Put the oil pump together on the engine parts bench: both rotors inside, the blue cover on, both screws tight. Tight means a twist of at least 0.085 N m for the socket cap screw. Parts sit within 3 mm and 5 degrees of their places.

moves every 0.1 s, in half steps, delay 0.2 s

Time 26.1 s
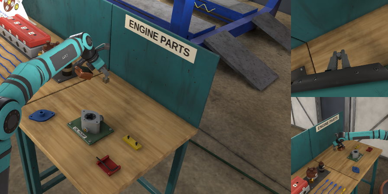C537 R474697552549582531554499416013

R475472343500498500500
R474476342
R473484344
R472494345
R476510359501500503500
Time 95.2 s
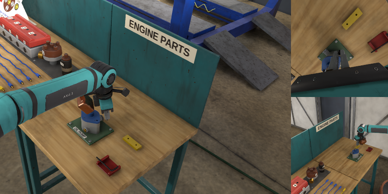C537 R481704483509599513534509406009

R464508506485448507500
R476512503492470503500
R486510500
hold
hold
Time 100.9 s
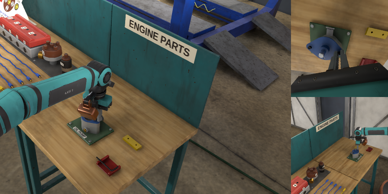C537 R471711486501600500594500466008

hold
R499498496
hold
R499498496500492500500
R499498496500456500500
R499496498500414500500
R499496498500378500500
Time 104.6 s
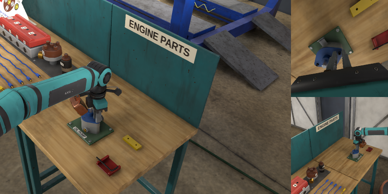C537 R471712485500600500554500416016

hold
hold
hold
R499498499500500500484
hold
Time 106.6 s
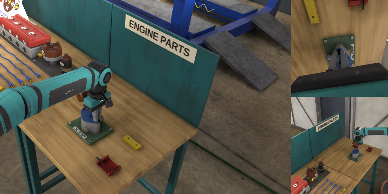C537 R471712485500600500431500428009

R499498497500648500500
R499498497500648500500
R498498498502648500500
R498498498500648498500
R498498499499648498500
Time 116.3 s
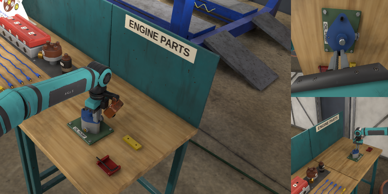C537 R471712485500600500555500584009

R498496499500650500500
R498496499500648500500
R499496497500640500500
R498496498500604500500
hold
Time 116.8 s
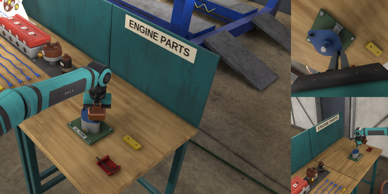C537 R471712485501600500600499500009

R498496499500528502500
hold
hold
hold
hold
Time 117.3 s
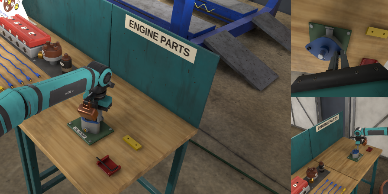C537 R471712485500600500593500464009

R499496498502498499514
R499496498502498499507
hold
hold
R499498496500492500500
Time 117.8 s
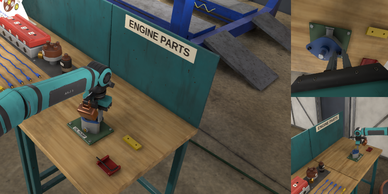C537 R471712486500600500594500465016

R499498496500456500500
R499498496500414500500
R499498498500378500500
R498498498500362500500
R498498498500354500500
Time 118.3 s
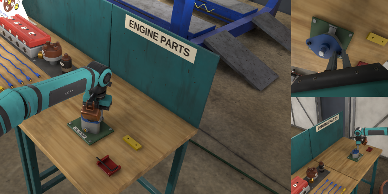C537 R471712485500600500599500489016

R498496498500352500500
R499496497500352500500
R499496497500352500500
R499498499500352500500
R499498498500352500500
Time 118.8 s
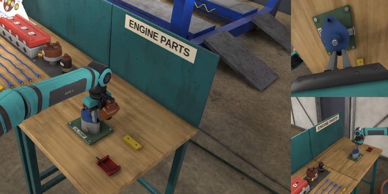C537 R471712485500600500565500576016

R499498498500352500500
R499498496502352500500
R500498496502352500500
R499496496502352500500
R499496497500352500500
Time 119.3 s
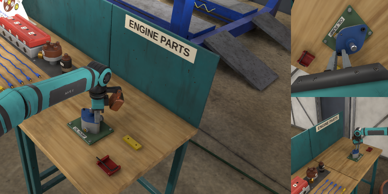C537 R471712486500600500473500596016

R498496499500352500500
R499498499500352500500
R499498498501352502500
R499498498501352502500
R500496498500352502500
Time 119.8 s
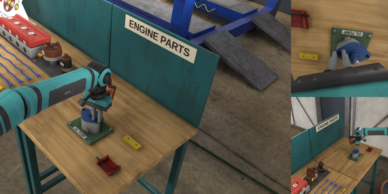C537 R471712486501600500405501531016

R500496498500350500500
R498498498500350500500
R499498497500352500500
R499498497500352500500
R500498497500352500500
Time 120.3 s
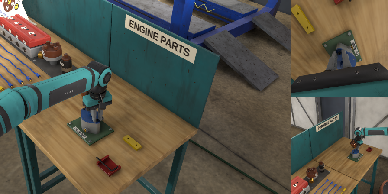C537 R471712486500600500422500437016

R501498497500352500500
R498496496500352500500
R500496498500352500500
R498496498500352500500
R498498498500358500500
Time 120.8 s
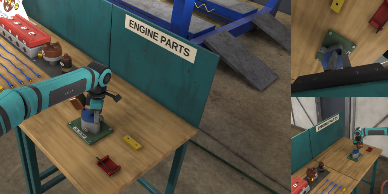C537 R471712485500600500509500400016

R499498497500394500500
hold
hold
hold
hold
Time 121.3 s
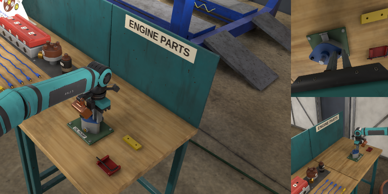C537 R471712485500600500574500433016

hold
R499498498500500500484
hold
hold
hold
R499498498500508500500
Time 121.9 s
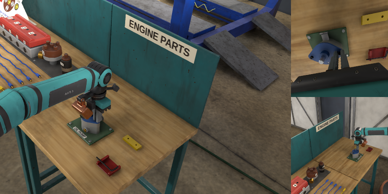C537 R471712485500600500575500434009

R499498498500544500500
R499498499500586500500
R499498499500622500500
R498498499500638500500
R498498499500646500500
R499498497500648500500
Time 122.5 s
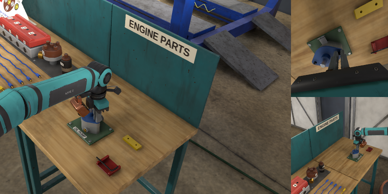C537 R471712485500600500549500413009

R498498498502648500500
R498498498502648500500
R498498499502648499500
R499498498502648499500
R499498498502648499500
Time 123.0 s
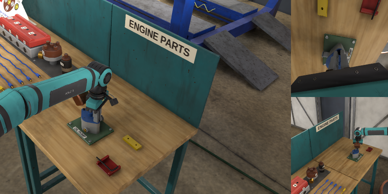C537 R471712485500600500455500410009

R498498499500648500500
R498498499500650500500
R499498497500650500500
R498498498500648498500
R498498498500648498500
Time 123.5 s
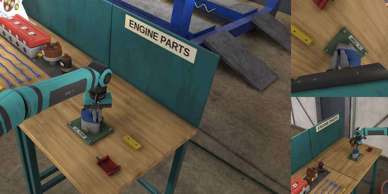C537 R471712485500600500401500488009

R499498498499648498500
R499498498500648500500
R499498498500648500500
R498498499500648500500
R498498499500648500500
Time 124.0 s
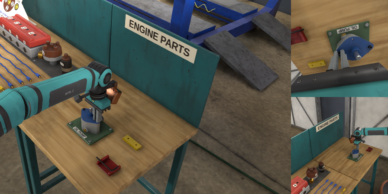C537 R471712485500600500435500576009

R499498497500648500500
R498498498500648498500
R498498498500650498500
R498498499500650500500
R499498498500648500500
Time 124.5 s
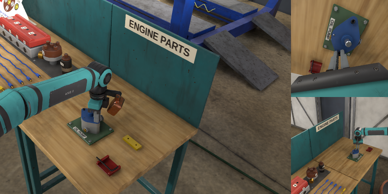C537 R471712485500600500528500596009

R499498498500648500500
R498498499500648500500
R499498497500648500500
R499498497500642500500
R498498498500604500500
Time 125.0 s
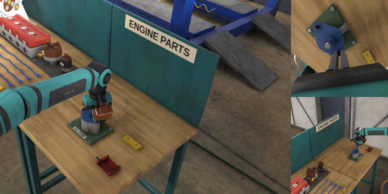C537 R471712485501600500596499530009

R498498498500562502500
hold
hold
hold
hold
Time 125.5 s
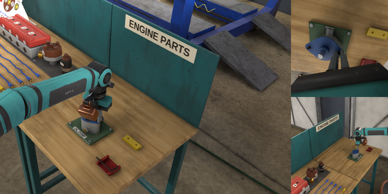C537 R471712485500600500594500466009

R499496498502500499515
R499496498502500499507
hold
hold
R499498496500494500500
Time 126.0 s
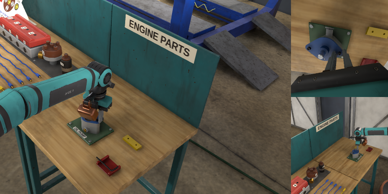C537 R471712486500600500594500465021

R499498496500458500500
R499498498500416500500
R499498498500382500500
R498498498500366500500
R498498498500360500500
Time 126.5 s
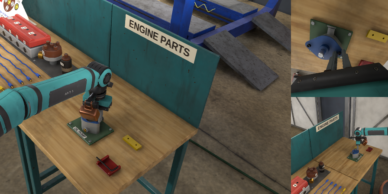C537 R471712485500600500598500480016

R498496498500358500500
R499496497500358500500
R499496497500358500500
R500498497500358500500
R499498498500356500500
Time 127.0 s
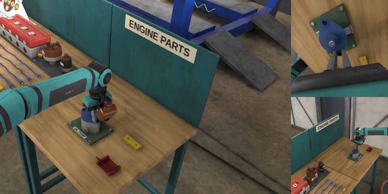C537 R471712486500600500576500565016

R499498498500356500500
R499498496502356499500
R500496496502358500500
R498496496502358500500
R499496498500358500500
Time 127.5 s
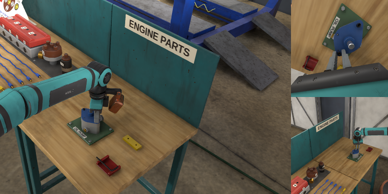C537 R471712486500600500490501600016

R498498499500356500500
R498498499500356500500
R500498497501364502500
R501498497501400502500
hold
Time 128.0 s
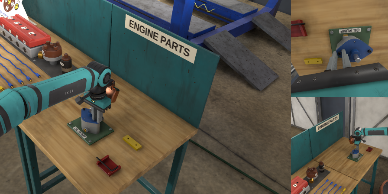C537 R471712486501600500413501550016

R500496498500474500500
R498496498
hold
hold
R498498496500500500484
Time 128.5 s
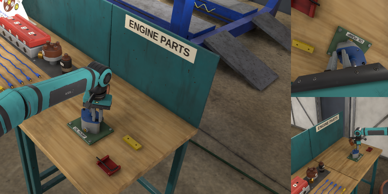C537 R471712486500600500400500508016

hold
hold
hold
R498498498500508500500
R498498498500542500500
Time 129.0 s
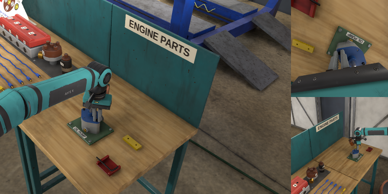C537 R471712486500600500400500508009

R498498498500584500500
R498498498500618500500
R499498496500634500500
R498498496500642500500
R498498497500644500500
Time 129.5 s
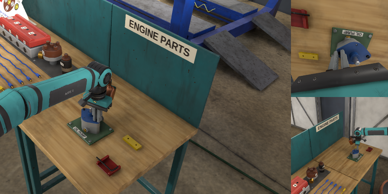C537 R471712486500600500412500547009

R497498497500644500500
R497498498500644500500
R497498497500644500500
R499498498500644500500
R498498498500644500500
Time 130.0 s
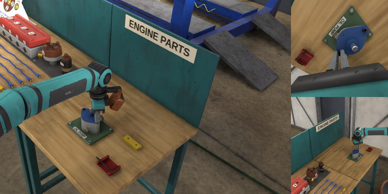C537 R471712485500600500487500599009

R500498498500642500500
R499498498500642500500
R499498498500644500500
R499498498500644500500
R500498497500644500500
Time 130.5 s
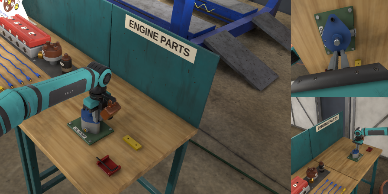C537 R471712486500600501573499569010

R499498497499642502500
R499496498499636502500
R498496498500602502500
hold
R499496496500526500500
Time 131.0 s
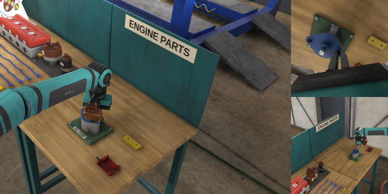C537 R471712486500600500598500482010

hold
hold
hold
R499498496500500500515
hold
hold
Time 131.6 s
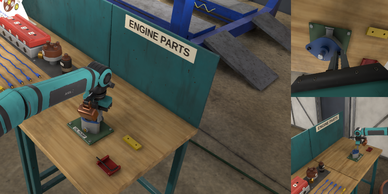C537 R471712486500600500594500465009

hold
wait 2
R497486499
R499474496502498499500
R503462486507486495500
R508456471512468493491
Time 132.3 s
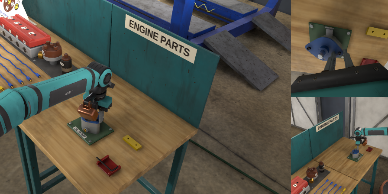C537 R471712485500600500594500465024

R516462443521446486500
R523474418525428478500
R530492392526418469500
R534504376523416463500
R537518367517420460500
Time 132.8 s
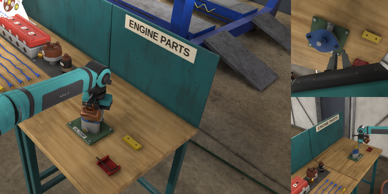C537 R473706479504599509599497487015

R536528365512424455500
R537538367508428451500
R535546371504432447500
R532552383501442451500
R528556399498452458500
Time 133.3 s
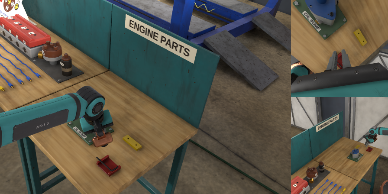C537 R480709455519594528588471537015

R521556422497468469500
R516552444496480479500
R508542464
R504532479498496493500
hold
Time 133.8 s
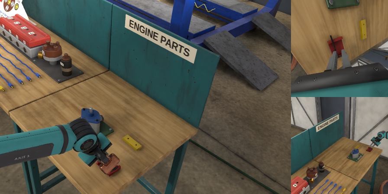C537 R486720437533587536563451561015

R499508496
R499502499
hold
hold
hold
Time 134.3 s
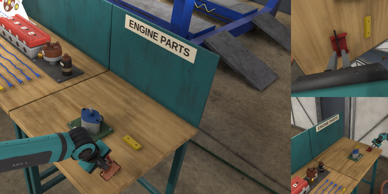C537 R486724435535586536560450562015

hold
hold
R497498500
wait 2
R500502503
R504508504
R507518507
R508524509
R508522509
R507516507
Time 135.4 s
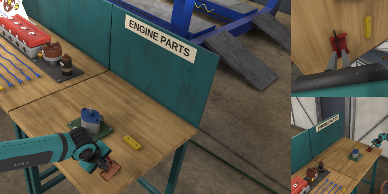C537 R487725435535586536560450562015

R504508504
hold
hold
hold
R499498499500500500485
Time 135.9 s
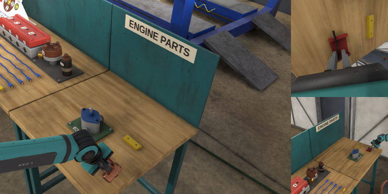C537 R488729437535586536560450562015

hold
hold
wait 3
R497494500
R497486500
R497476500
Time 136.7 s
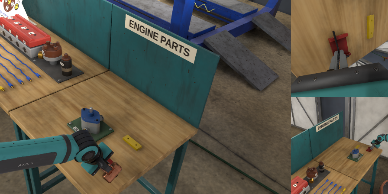C537 R489729437535587536560450562005

R499466499
R500466500
R500470500
hold
R497488500
